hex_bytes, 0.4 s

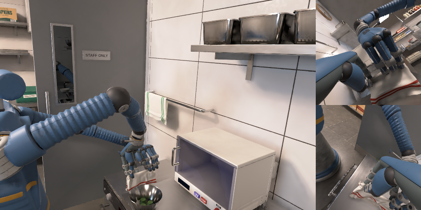R -137 745 1232, 19 94 -28, -54 34 77, 0, tips 27 64 198, 37 87 200, 7 82 200, -22 81 194. L -21 745 1308, 46 62 -64, -35 79 50, 0, tips 27 -64 198, 37 -87 201, 7 -83 199, -22 -81 194. Camera 859, 1 23 97, 100 -4 0

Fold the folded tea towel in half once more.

806B347B4800800800FFF800800800800800800800800800800800800807A8B6107E17F4800FFF800800800800800800800800800800800800
